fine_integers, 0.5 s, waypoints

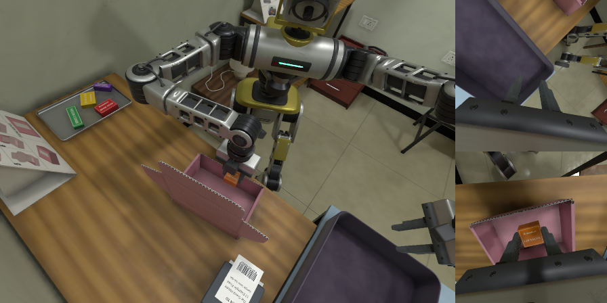R 411 -115 906, -1 -1 -100, 38 93 -1, 42. L 564 267 1025, -11 -21 -97, -99 -1 11, 35. Base. Camera 750 -150 1500, -58 1 -82, -14 98 11
41115,-11510,90598,-6040,-30787,114,4157,56359,26724,102466,20843,-20346,1064,3483,0,0,0

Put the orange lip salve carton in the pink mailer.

42153,-10075,89791,-5928,-30876,27,3175,56304,26676,102569,20839,-20342,1066,3483,-2,-4,2
